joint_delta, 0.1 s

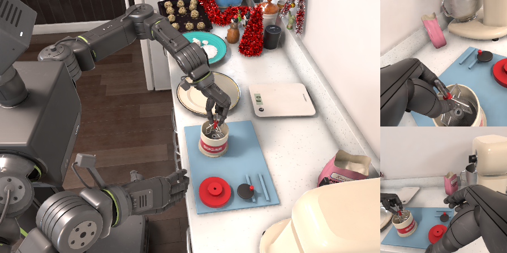R joints 50 87 -15 140 -80 55 -101, 381 -174 284, 6 76 -65, 100 -5 4, 81, tips 13 -10 103, 18 89 104, 3 90 105, -11 90 102, -24 88 86. L joints 92 51 -85 113 75 -59 58, 524 98 128, -8 -30 -95, -97 26 0, 2, tips 13 -29 105, 13 -49 106, 5 -38 53, -8 -36 47, -18 -35 43. Torso joints 705. Base. Camera 439 -471 784, 1 64 -77, 100 -1 0

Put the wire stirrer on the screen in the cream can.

Rt500500500r500500500 L491502496502490507502498t501490497i501510497m500500500r500501501l500500500 B500500500
